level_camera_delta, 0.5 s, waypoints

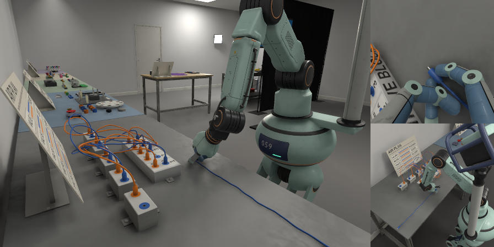R 36 374 773, -38 75 55, 42 67 -61, 22, tips 0 28 103, 14 6 146, -13 6 146. Base. Camera 390, 0 30 95, 100 -1 0

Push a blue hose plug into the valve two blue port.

R500505501500500499480t500500500i481497491m520495489 B500500500
